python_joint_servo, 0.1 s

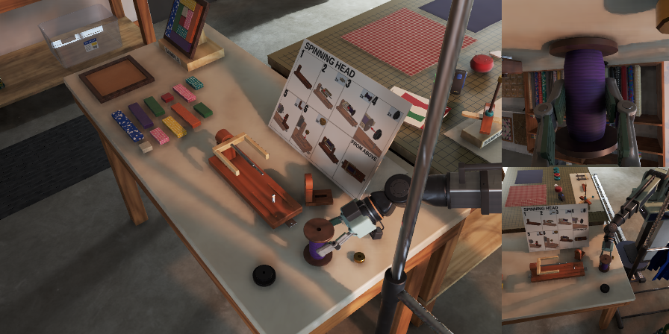R joints -39 76 57 44 57 -32 111, 540 527 52, 30 82 -50, -94 34 0, 40. Torso joints 655. Camera 8 1016 1011, 62 -37 -70, -57 -82 -7
arm.servo_j([-0.679, 1.318, 0.057, 0.044, 0.992, -0.567, 1.941])
arm.gripper.move(0.040)
torso.move(0.655)

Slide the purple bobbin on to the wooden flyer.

arm.servo_j([-0.672, 1.387, 0.058, 0.045, 0.860, -0.644, 2.000])
arm.gripper.move(0.031)
